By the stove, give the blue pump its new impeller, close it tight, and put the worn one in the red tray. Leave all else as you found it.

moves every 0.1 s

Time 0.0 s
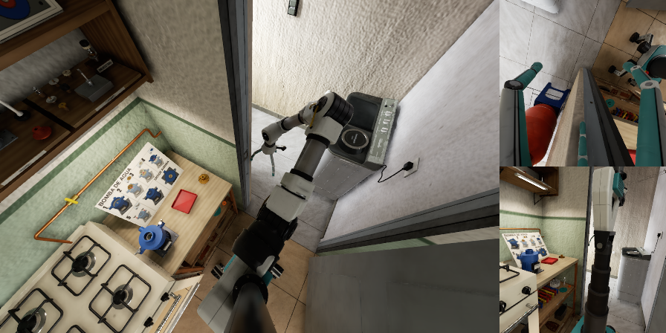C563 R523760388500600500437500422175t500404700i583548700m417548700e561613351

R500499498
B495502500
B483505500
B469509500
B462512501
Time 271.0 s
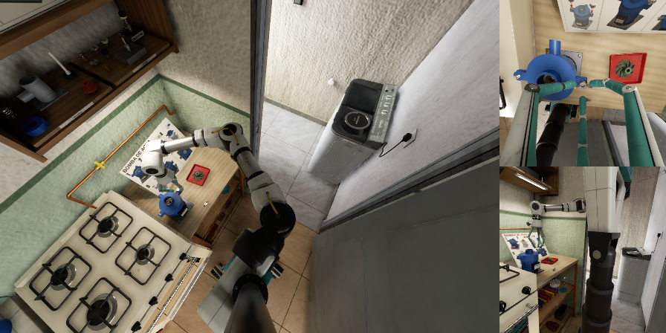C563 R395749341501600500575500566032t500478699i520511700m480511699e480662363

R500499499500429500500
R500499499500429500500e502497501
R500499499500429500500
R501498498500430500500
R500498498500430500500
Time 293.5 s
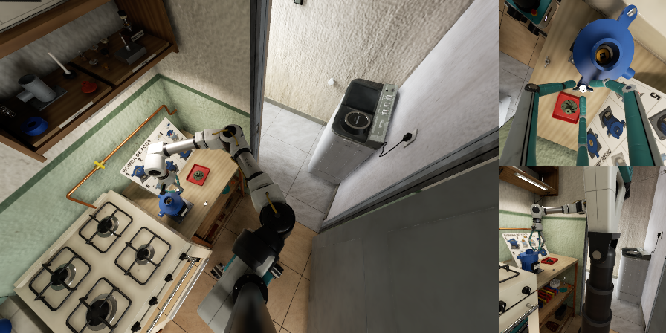C563 R395755342500600500413500550033t500477699i520511700m480511699e480665363

hold
R500499498
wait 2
Rt500505500i495497500m504498500
hold
Rt500505500i495497500m504498500
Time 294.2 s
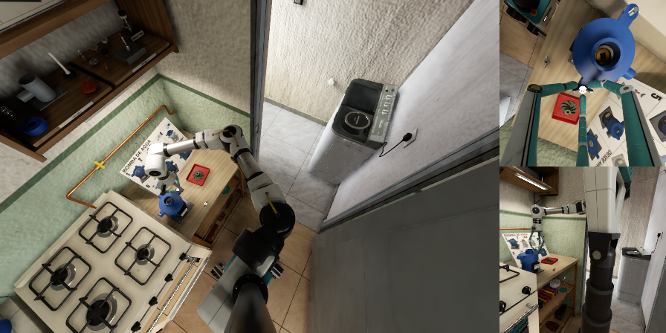C563 R395755342500600500413500550024t500482699i516509700m484509699e479665363

Rt500505500i495497500m504498500
Rt500505500i495497500m504498500
R500499499t500505500i495497500m504498500
Rt500505500i499500499m504498500
Rt500506500m504497500
Rt500502499i497499499m501499500
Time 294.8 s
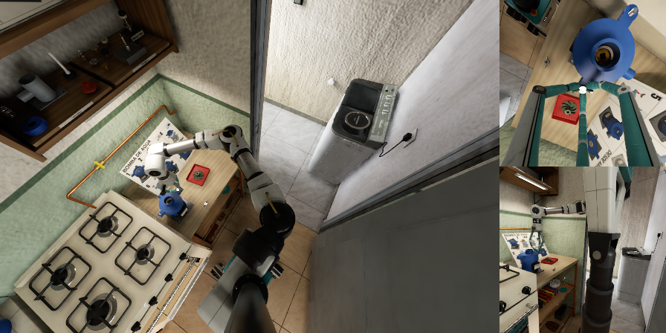C563 R395755342500600500413500550015t500487701i512507700m488507700e479665363

Rt500506497i490495497m506496497
Rt500511496i485491495m512493495
Rt500514495i482490493m516491493
Ri483490493
hold
R500499499501504500500
R500499499501521500500
R500499499500541500500
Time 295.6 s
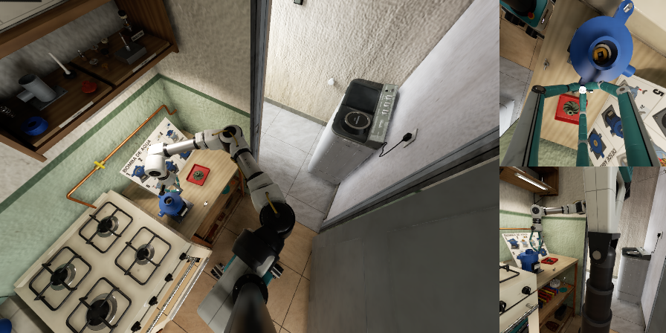C563 R395755342500600500420500560012t500488699i511505699m490507699e479665363

R500499499500556500500t500511496i486492494m512493495
R500499499500563500500t500509497i487495496m509493496
R500499499500565500500i486498496m508491496
R500498498500566500500i486499496m507490496
R500498499500566500500i486499496m507489496
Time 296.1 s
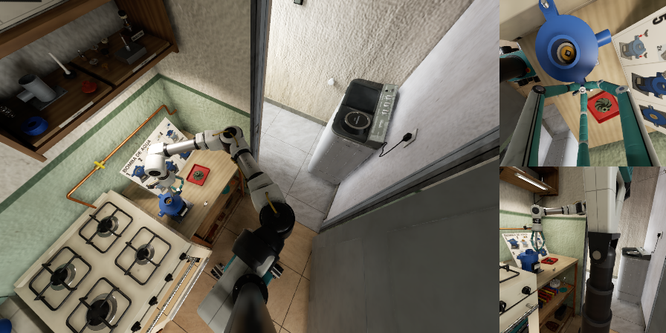C563 R395756341500600500497500600012t500488699i511504699m490508699e480666363

R500498498501566500500e500500500
R500498498501566500500
R501498498501566500500
R501498498500566500500i486499496m510489496
R501499498500566500500
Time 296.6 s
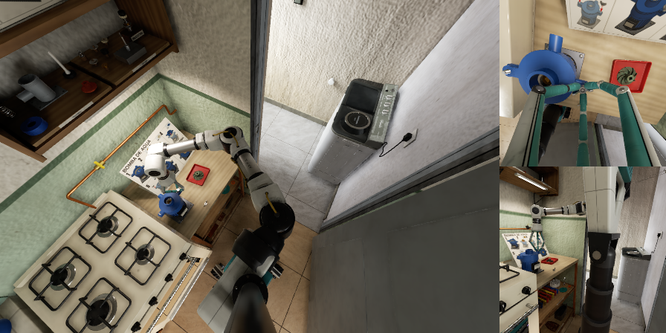C563 R395755341500600500579500561012t500488699i510505700m489508699e480667363

R501499498500566500500
R501499497500566500500t500509497i485498495m511488494
R500499497500566500500t500511496i483497494m513487493
R500499497500566500500t500512496i481496494m514486493
R500498497500566500500i481496493e501501500
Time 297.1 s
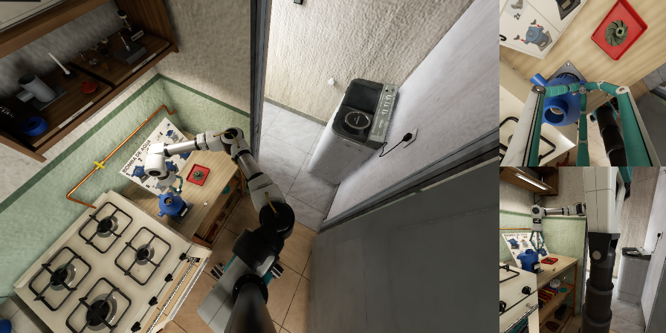C563 R394756341500600500596500471011t500488699i510505699m489507699e480668362

R500498498500565500500
R500498498500565500500
R499499498500566500500
R499499498500566500500
R499499498500566500500
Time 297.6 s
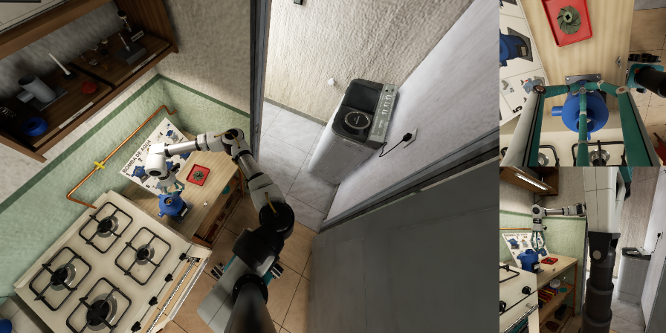C563 R394756342500600499533499406011t500489699i510505699m489507699e480670362

R499499498500566500500
R499498498501566500500i481497493m513485493
R499498498501566500500
R499499498500566500500e501502500
R499499499500566500500
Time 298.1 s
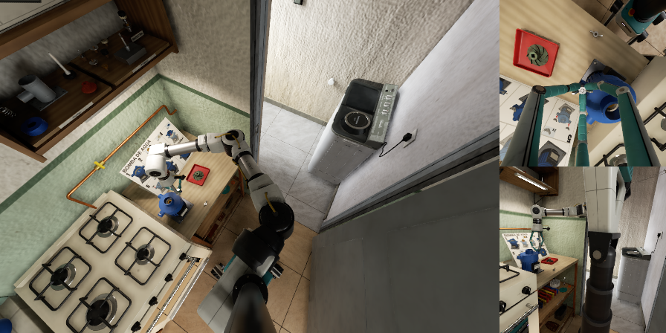C563 R395756342500600500443500418011t500488699i509506699m488506699e480671362

R498499499500562500500
R498499499501545500500i483496494m515487493
hold
R499499500
hold
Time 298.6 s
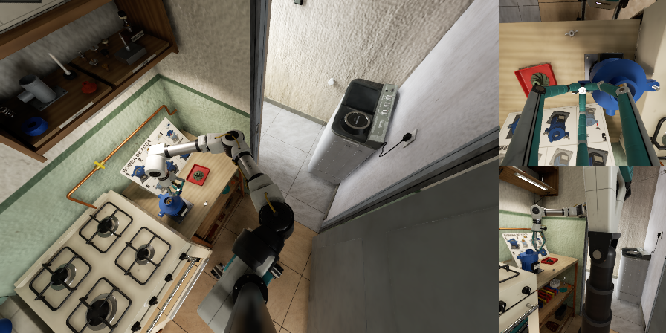C563 R395756342500600500411500454011t500488699i509506699m488506699e480672362

R499499500500501501500
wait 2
Rm516488492
Rt500506498i491498497m508494496
Rt500501500i500500501m500500501
Rt500499500i501501500m499500500
Rt500499500i501501500m498500500
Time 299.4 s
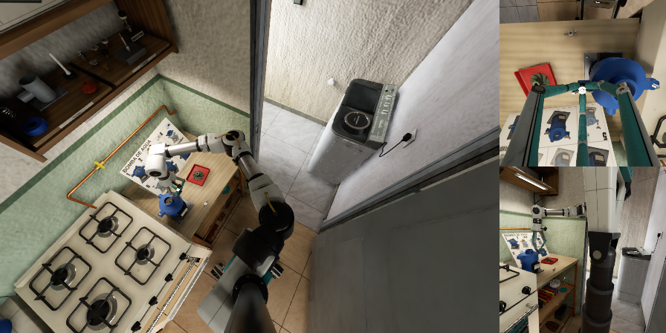C563 R395756342500600500411500455015t500486699i511506700m487507700e481672362

Rt500498499i501502499m498501499
Rt500498500i501502500m497501500
Rt500492500i508506499m494504500
Ri509507500
Ri508507500
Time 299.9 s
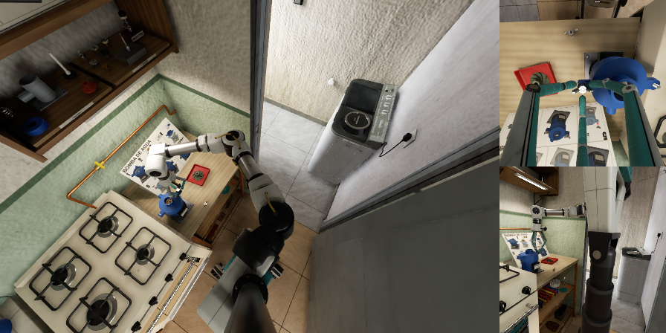C563 R395756342499600500411500455032t500478699i520512699m481510699e481672362

Ri502501500
R500495498500498500500i499499500
R500490499500497500500i498498500
R500484499500495500500
R500482499500494500500
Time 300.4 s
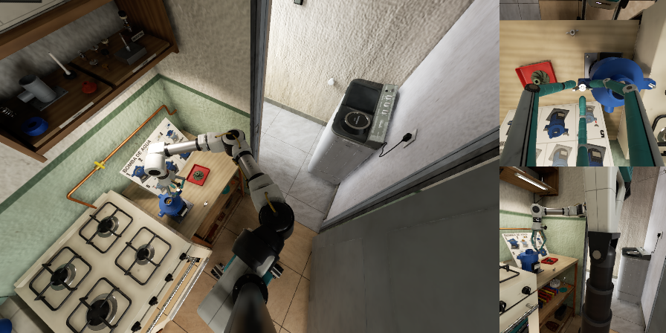C563 R395753342499600500413499451033t500477699i520511699m480511699e481671363

R500484498500483500500
R500490498500464500500
R500495498500446500500
R500498499501436500500
R500499499501432500500
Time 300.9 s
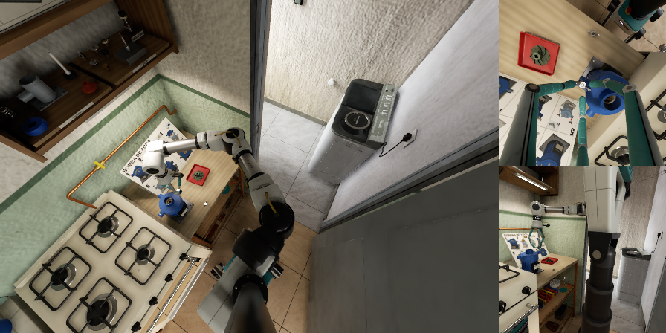C563 R394750342499600500457499410032t500477699i520511699m480511699e481669363

R500499499501431500500
R500499498500430500500
R500498498500430500500
R500498498500430500500
R500499498500430500500
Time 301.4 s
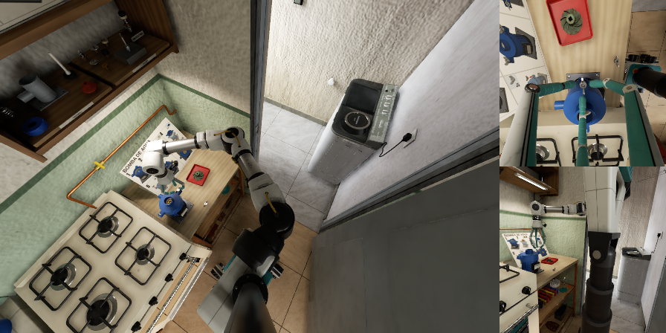C563 R394750342500600499552500415032t500477699i520511699m480511699e481668363

R501499498500430500500e499494501
R501499499500430500500
R500498499500430500500
R500498499500431500500
R500498498500431501500
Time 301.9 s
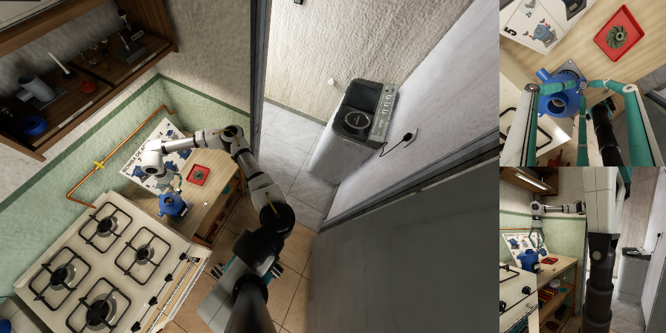C563 R394749341501600499600499498032t500477699i520511699m480511699e480665363

R501499498500431501500
R501499499500430500500
R501499499500430500500
R500499499500430500500
R501499498500430500500
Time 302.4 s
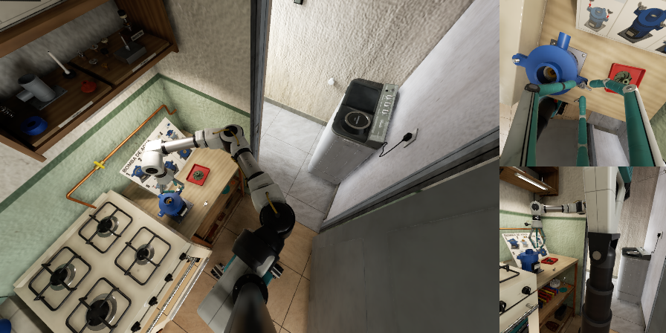C563 R395749341501600500556500583032t500477699i520511699m480511699e480664363

R501499498500430500500
R500499498500430500500e501496500
R500499499500431500500
R500498499500431500500
R501499498500430500500
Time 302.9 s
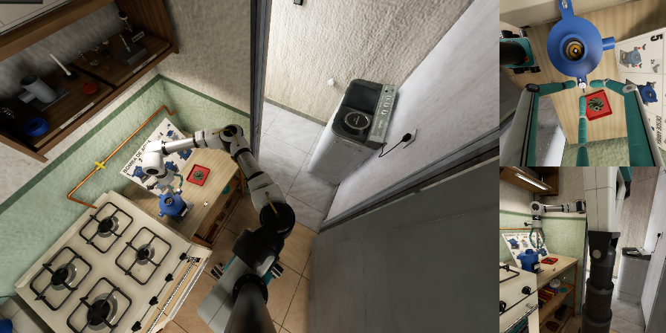C563 R395751342501600500461500592032t500477699i520511699m480511699e480664363

R500499498500430500500
R500499498500440500500
R500499499500458500500
R500502498500476500500
R500507498
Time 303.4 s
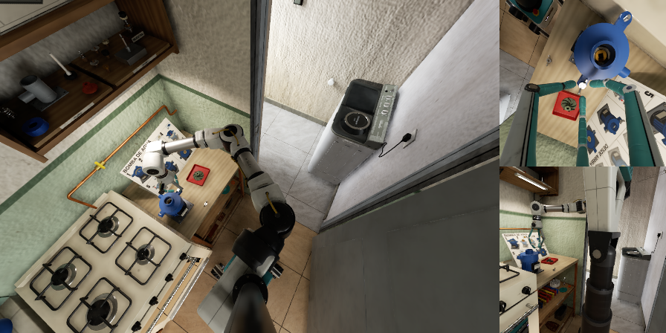C563 R395751342500600500412500547032t500477699i520511699m480511699e480664363

R500513498
R500516499
R500513499
R500508499
hold
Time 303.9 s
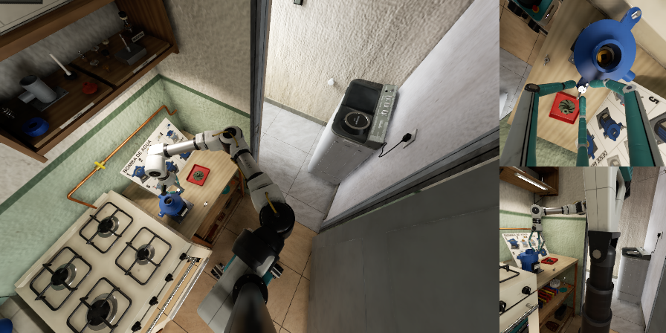C563 R395757342500600500411500546032t500477699i520511699m480511699e479667363

hold
hold
Rt500502500i498499500m502499500
Rt500504500i496498500m504498500
Rt500504500i496498500
Rt500504500i496498500m504498500
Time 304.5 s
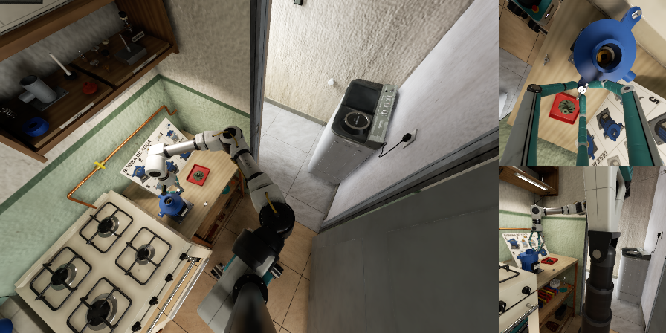C563 R395757342500600500411500546024t500482699i516509699m484509699e479667363

Rt500504500i496498500m504498500
Rt500504500i496498500m504498500
Rt500504500i496498500m504498500
Rt500504500i497498500m504498500
Rt500499500i496497500m500501500
Ri500499500m499500500
Rt500507498i493496497m508495497
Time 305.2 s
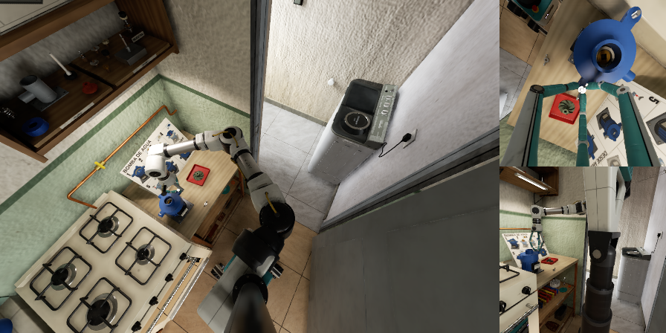C563 R395757342500600500411500546014t500485699i510506699m488507699e479667363

Rt500513496i487492494m515491494
Rt500509497i491494496m510495496
Rt500509497i489493496m511493496
Rt500511497i487492495m512491495
R500498498500510500500t500511496i486492494m513491494
R501498498500529500500
R501498498500546500500
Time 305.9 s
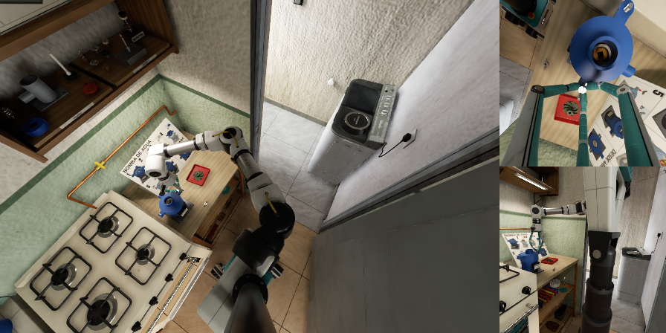C563 R395757342500600500420500561012t500487699i510506699m490507699e479667362

R501498498500556500500
R501498498500559500500m512489495
R500498498500561500500e500500501
R500498498501561500500t500512496i483490493m514488494
R500498498501561500500
